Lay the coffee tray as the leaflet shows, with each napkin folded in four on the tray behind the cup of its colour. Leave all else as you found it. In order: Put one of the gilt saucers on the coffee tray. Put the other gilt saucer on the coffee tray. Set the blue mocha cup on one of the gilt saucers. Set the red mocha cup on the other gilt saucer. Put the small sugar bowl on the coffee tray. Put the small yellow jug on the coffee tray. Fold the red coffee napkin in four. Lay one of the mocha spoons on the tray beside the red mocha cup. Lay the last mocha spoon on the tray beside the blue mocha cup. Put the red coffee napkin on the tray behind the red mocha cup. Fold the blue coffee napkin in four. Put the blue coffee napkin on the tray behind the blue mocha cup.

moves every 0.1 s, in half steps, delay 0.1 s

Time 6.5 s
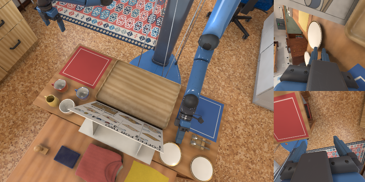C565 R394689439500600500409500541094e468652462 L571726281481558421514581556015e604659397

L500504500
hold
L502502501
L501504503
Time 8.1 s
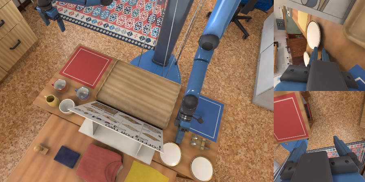C565 R394689439500600500409500541094e468652462 L571727281479558421515581556015e604658396

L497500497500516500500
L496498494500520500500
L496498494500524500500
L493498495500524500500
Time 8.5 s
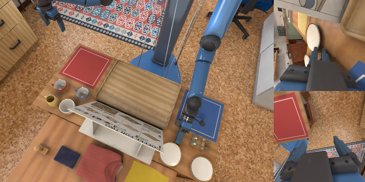C565 R394689439500600500409500541094e468652462 L570727280469558425523581554015e606657393

L495498496497524501500
L495500496497522501500
L494498494500520500500
L493500495500514500500
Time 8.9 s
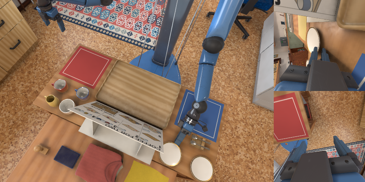C565 R394689439500600500409500541094e468652462 L569727279456557431531582548015e607655388

L496500494
L496500494
L494498492
L496500494
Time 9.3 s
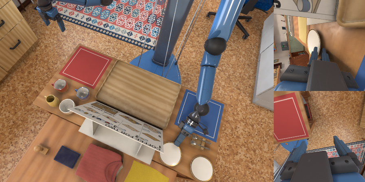C565 R394689439500600500409500541094e468652462 L567727278453557433533582547015e607653385

L497502497
L498500495
L498498495
hold
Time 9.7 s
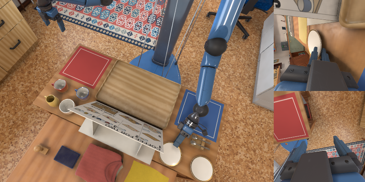C565 R394689439500600500409500541094e468652462 L567727277453557433533582547015e606651383

L498500499
hold
hold
hold
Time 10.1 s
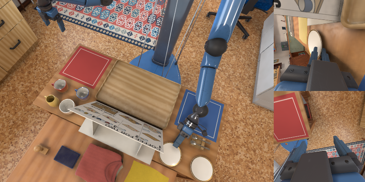C565 R394689439500600500409500541094e468652462 L566727276453557433533582547016e606651383

L500500500500500500493
hold
hold
hold
L500498500500500500493
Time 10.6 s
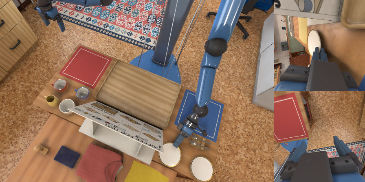C565 R394689439500600500409500541094e468652462 L566727276453557433533582547007e606651382

hold
hold
hold
L502502501
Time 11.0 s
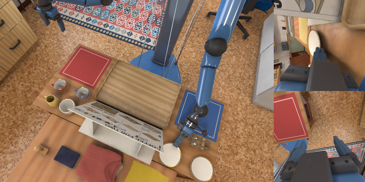C565 R394689439500600500409500541094e468652462 L566727276453557432533582547004e606651383

hold
hold
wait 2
L500498500
L500496500
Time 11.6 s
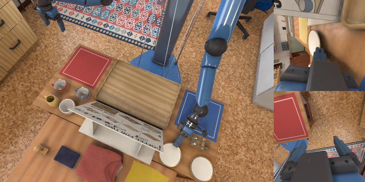C565 R394689439500600500409500541094e468652462 L566727276453557432533582547004e606651383

L500490500
L502486501
L502484501
L499482502
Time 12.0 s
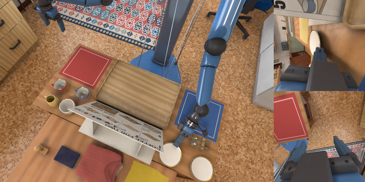C565 R394689439500600500409500541094e468652462 L566725276453557433533582547003e607653385

L499480502
L501480503
L502480505
L504480508
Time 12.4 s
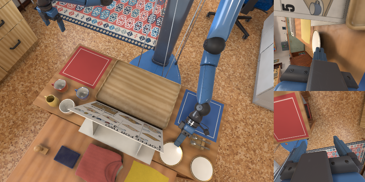C565 R394689439500600500409500541094e468652462 L567721277453558433533582547003e607655389

L504480508
L504484508
L503488503
L503490503
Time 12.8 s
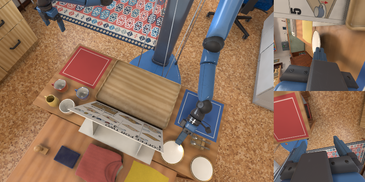C565 R394689439500600500409500541094e468652462 L567717278453557433533582547003e608657392

L503492503
L501492503
hold
hold
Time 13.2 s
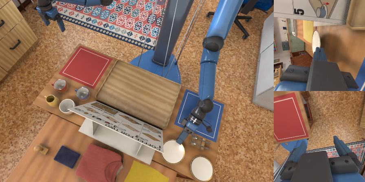C565 R394689439500600500409500541094e468652462 L568716279453558433533582547003e608658394

hold
L504496508500502500500
L508494520
L512492532500502500500
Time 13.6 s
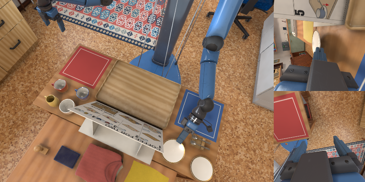C565 R394689439500600500409500541094e468652462 L569715281453558433533582547003e609659396

L517490540499504502500
L521486548497504501500
L523484555498504499500
L521486559500506500500
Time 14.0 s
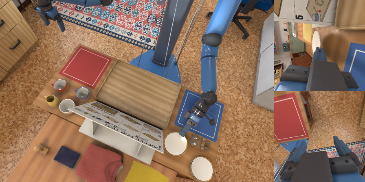C565 R394689439500600500409500541094e468652462 L573713291451557434535582546003e612664408

L514488560499508502500
L505488563499508502500
L496490564500510500500
L488492564500512500500
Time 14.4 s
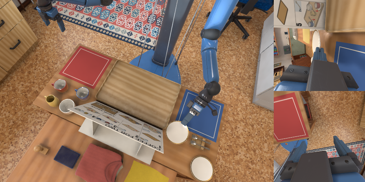C565 R394689439500600500409500541094e468652462 L575710305447558438538582544003e614667421

L480494563500512500500
L472496560500512500500
L466496558499514502500
L465498557499514502500
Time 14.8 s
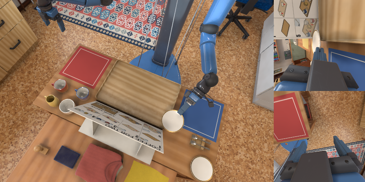C565 R394689439500600500409500541094e468652462 L569709319441557443542582540003e615667431

L465498557500514500500
L463498557500514500500
L463498557499514502500
L463498557499514502500
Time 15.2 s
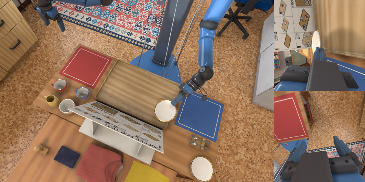C565 R394689439500600500409500541094e468652462 L561709332436558449546582535003e616667439

L461498554500512500500
L461498554500512500500
L460500553499512502500
L458500551499512502500
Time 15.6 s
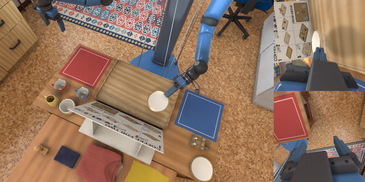C565 R394689439500600500409500541094e468652462 L552709344431557455549582531003e619667445

L458500551500512500500
L458502551500510500500
L456502550499510502500
L453502547501510503500
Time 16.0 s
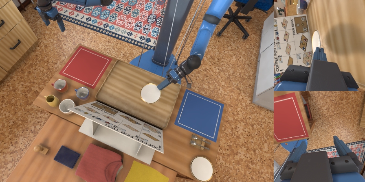C565 R394689439500600500409500541094e468652462 L543709355428557461551582526003e623666448

L452502546502510501500
L452504546500510500500
L453504547500508500500
L453504547500508500500
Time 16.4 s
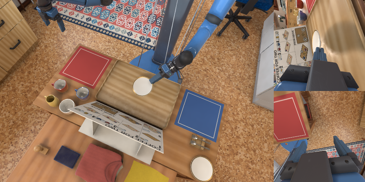C565 R394689439500600500409500541094e468652462 L532710365426558466553582524003e626666447

L454502545499508502500
L452502544499508502500
L452502544500510500500
L453502547500510500500
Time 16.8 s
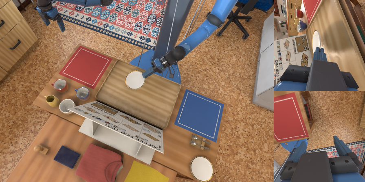C565 R394689439500600500409500541094e468652462 L522711376424558471554582520003e627666444

L453502547501508503500
L452502546501508503500
L455504543500508500500
L463512538500508500500
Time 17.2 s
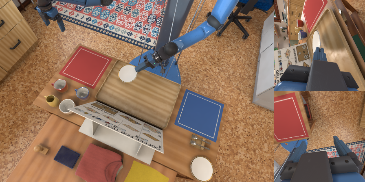C565 R394689439500600500409500541094e468652462 L511712386422558475555582517003e625667440

L470518530
L480524520500502500500
L492524512
L496516505
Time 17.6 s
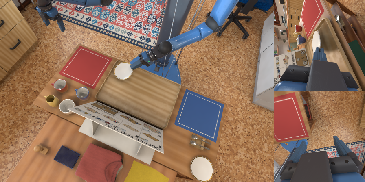C565 R394689439500600500409500541094e468652462 L507717391421558477555582516003e623667438

L499510504
hold
hold
hold
L502502501
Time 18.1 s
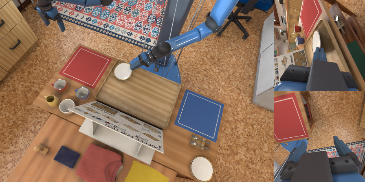C565 R394689439500600500409500541094e468652462 L506719391421558477555582515003e623667438

L502504501
L502508501
L500510500
L500510500
